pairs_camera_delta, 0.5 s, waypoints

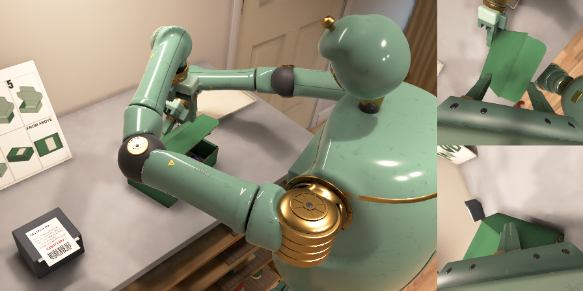R -175 -19 1340, -47 87 -12, 25 27 93, 0. L -104 -86 1126, 0 65 76, 91 31 -26, 75. Base. Camera 954, 8 -74 -67

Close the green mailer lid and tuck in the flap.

R: position x=+0 y=+0 z=+0 grip=+1 | L: position x=+24 y=-24 z=+44 rotation rx=-4.2 ry=-0.8 rz=+15.1 | base forward=+0 left=+0 turn_left=+0.0
